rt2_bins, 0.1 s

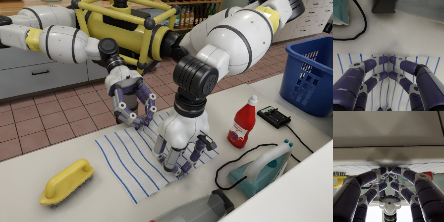R 507 393 44, 44 77 -47, -87 50 1, 17, tips 29 -18 235, 29 24 236, -29 19 235, -29 -17 235. L 616 592 22, 0 0 -100, 90 -44 0, 0, tips 29 13 232, 29 -12 231, -29 -13 232, -29 13 231. Camera 1107 713 630, -74 -28 -61, -43 90 11

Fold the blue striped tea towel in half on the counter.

0 128 128 128 128 128 128 255 128 135 125 128 118 123 128 118 124 128 138 123 128 128 128 128 128 128 255 128 130 129 128 125 130 128 125 130 128 131 130
